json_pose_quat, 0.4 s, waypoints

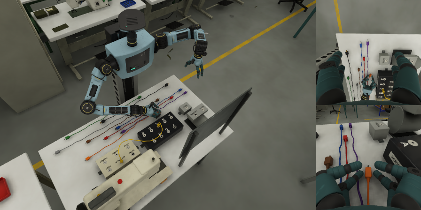R 391 -4 34, 25 83 -50, 96 -26 5, 21, tips 19 -19 109, 19 19 109, -19 20 131, -19 -20 131. L 372 309 276, 0 0 -100, 100 0 0, 112, tips 19 66 131, 19 -66 131, -19 -66 131, -19 66 131. Base. Camera 969 -558 1306, -41 38 -83, 61 79 6
{"right": {"position": [0.391, -0.004, 0.034], "rotation": [0.287, -0.680, -0.536, -0.410], "gripper": 0.021, "thumb": [0.019, -0.019, 0.109], "index": [0.019, 0.019, 0.109], "middle": [-0.019, 0.020, 0.131], "ring": [-0.019, -0.020, 0.131]}, "left": {"position": [0.372, 0.309, 0.276], "rotation": [0.001, -0.707, -0.707, 0.002], "gripper": 0.112, "thumb": [0.019, 0.066, 0.131], "index": [0.019, -0.066, 0.131], "middle": [-0.019, -0.066, 0.131], "ring": [-0.019, 0.066, 0.131]}, "base": [0.000, 0.000, 0.000]}

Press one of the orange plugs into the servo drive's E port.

{"right": {"position": [0.391, -0.004, 0.030], "rotation": [0.290, -0.682, -0.533, -0.407], "middle": [-0.019, 0.019, 0.131]}, "base": [0.001, 0.000, 0.000]}
